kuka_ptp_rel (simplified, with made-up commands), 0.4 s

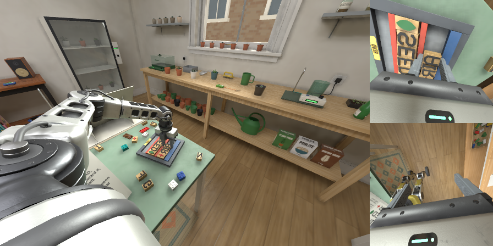R joints -3 115 31 113 -56 103 -146, 312 -345 1241, 0 0 -100, 0 -100 0, 110. L joints 71 69 -98 82 -93 64 32, 422 447 860, -1 0 -100, 30 -95 0, 41. Torso joints 486. Base. Head 40 36. Camera 107 56 1374, 62 52 -59, 64 -77 0

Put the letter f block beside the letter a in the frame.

L: PTP_REL {A1 1.13, A2 1.15, A3 0.54, A4 1.68, A5 -0.15, A6 1.66, A7 -0.09}
L: GRIP(44.4)
